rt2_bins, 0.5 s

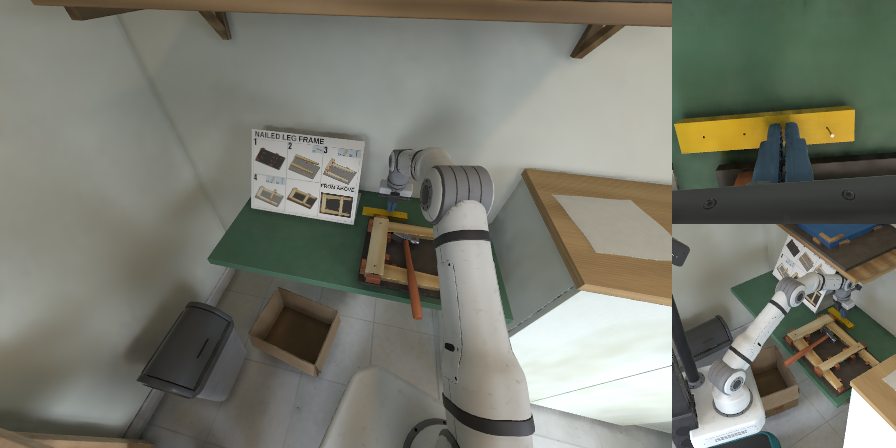R 695 337 861, 10 3 -99, 28 -96 0, 3. Base. Head 29 47. Camera -7 189 1508, 60 33 -73, 49 -87 0

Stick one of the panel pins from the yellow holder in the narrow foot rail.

0 128 128 133 128 128 128 255 128 128 128 128 128
